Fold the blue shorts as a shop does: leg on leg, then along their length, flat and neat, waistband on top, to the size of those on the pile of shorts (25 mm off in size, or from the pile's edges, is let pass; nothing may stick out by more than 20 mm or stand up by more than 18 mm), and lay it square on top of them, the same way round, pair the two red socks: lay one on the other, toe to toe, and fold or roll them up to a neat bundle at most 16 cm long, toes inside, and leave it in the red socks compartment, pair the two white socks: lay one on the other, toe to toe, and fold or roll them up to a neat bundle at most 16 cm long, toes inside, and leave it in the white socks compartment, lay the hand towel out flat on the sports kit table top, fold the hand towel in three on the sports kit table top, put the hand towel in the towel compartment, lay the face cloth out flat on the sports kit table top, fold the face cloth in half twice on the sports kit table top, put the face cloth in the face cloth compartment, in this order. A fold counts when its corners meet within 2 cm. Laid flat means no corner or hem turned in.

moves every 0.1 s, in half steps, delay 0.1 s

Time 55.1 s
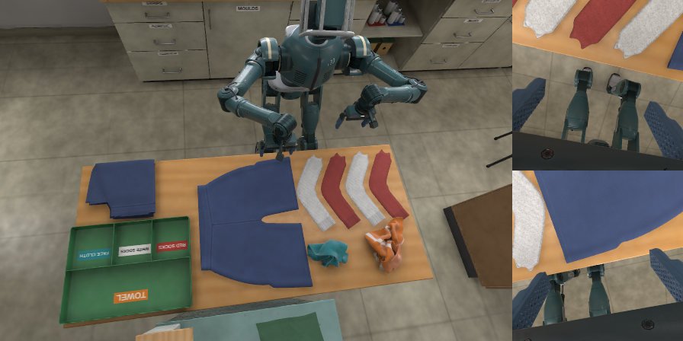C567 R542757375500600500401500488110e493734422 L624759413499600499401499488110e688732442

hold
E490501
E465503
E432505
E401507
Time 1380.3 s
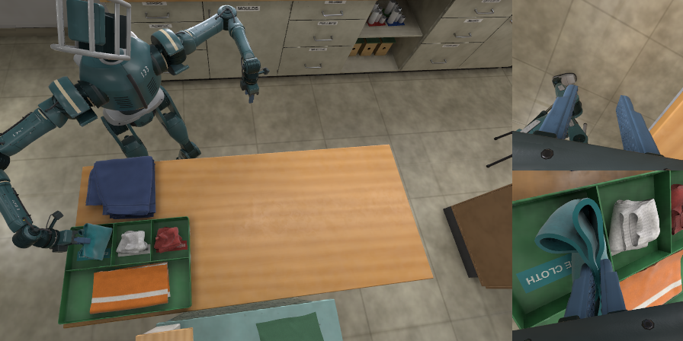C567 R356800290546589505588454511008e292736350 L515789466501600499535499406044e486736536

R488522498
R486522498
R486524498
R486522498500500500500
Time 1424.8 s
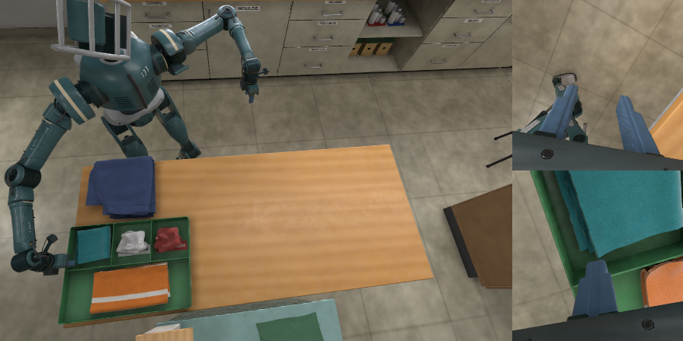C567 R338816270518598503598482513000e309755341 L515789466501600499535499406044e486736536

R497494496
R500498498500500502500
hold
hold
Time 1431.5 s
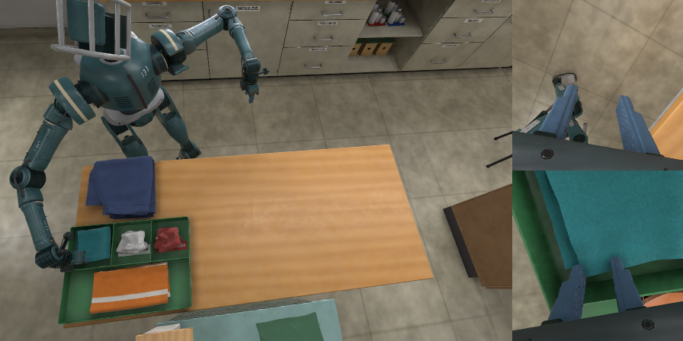C567 R344823273505600501598495519029e311758341 L515789466501600499535499406044e486736536

R498490500501500494500
R490496499501500494500
R484498498501500494500
R482498501501500494500
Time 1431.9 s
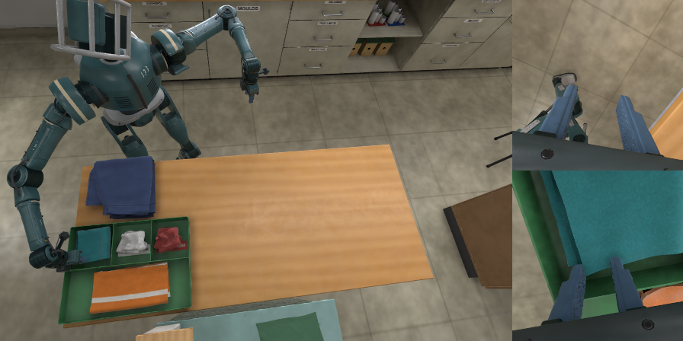C567 R342821273509600502598491519029e310757342 L515789466501600499535499406044e486736536

R486498502
R492500501
hold
hold
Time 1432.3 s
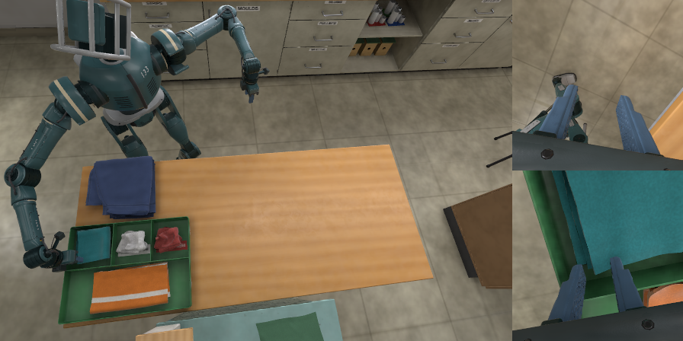C567 R340821273511599502598489519029e308757342 L515789466501600499535499406044e486736536

hold
R500502500500500500505
R500506500
R500510502500502498500
R502512502500502498497
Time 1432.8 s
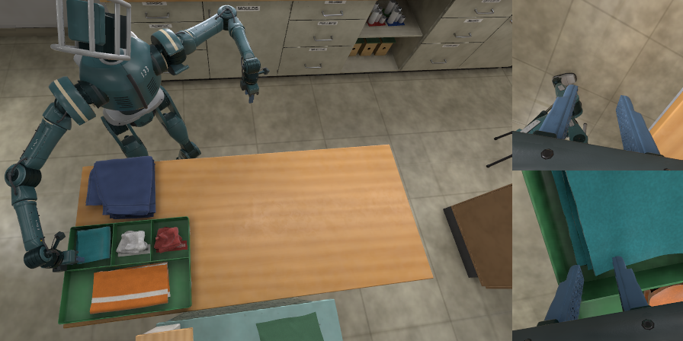C567 R340822273511599502598488519034e308757342 L515789466501600499535499406044e486736536

R502512500
R502514500
R502514500
R502514502
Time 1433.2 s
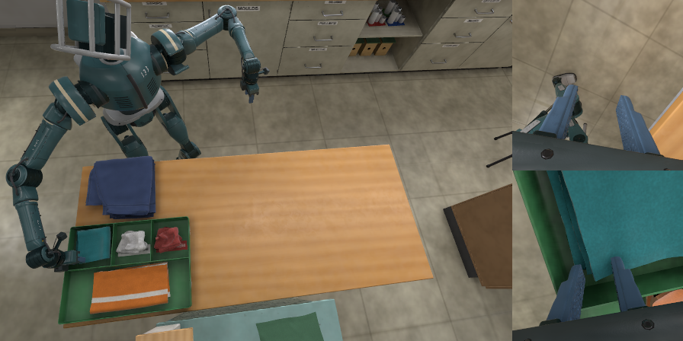C567 R340825273512599502598488518031e308758343 L515789466501600499535499406044e486736536

R502510502
R502508500
hold
hold
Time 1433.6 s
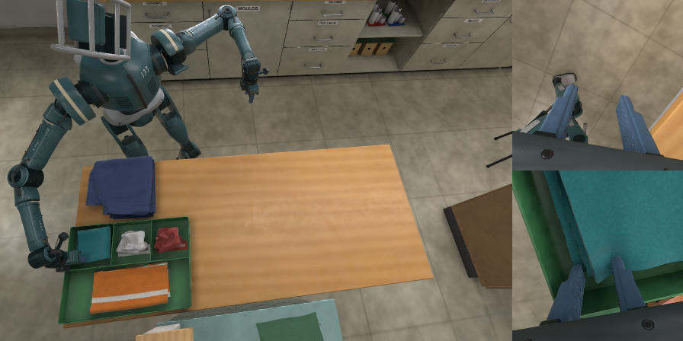C567 R341827274512599502598488518031e309759343 L515789466501600499535499406044e486736536

hold
R504502501498500500492
R506504501
R504504501500500500500
R502502500
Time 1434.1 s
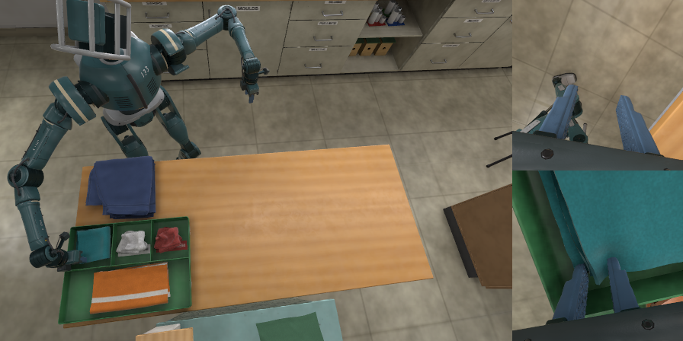C567 R341827274512599501598488518023e309759343 L515789466501600499535499406044e486736536

hold
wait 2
R500502500500500500504
hold
hold
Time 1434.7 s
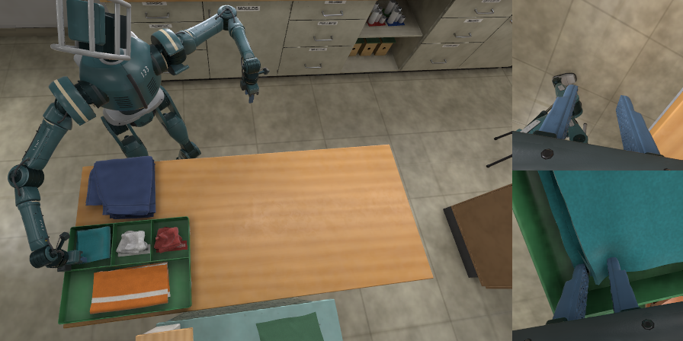C567 R342827274512599502598488518025e309759343 L515789466501600499535499406044e486736536

R500502500500500500497
R502502500500500500490
R504502499
R506502501
